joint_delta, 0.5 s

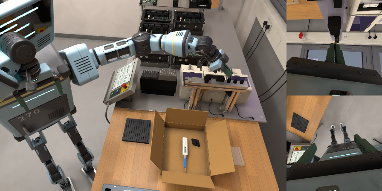R joints 140 4 -63 90 -56 115 -79, 297 21 1314, 0 0 -100, 0 -100 0, 110. L joints -40 106 65 46 -94 50 0, 524 834 1155, 60 45 -66, -51 85 12, 4. Torso joints 459. Camera 891 -11 1851, -54 43 -73, 62 79 0

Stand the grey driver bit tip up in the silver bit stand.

R501497499494498501497500 L466517524419615507435496
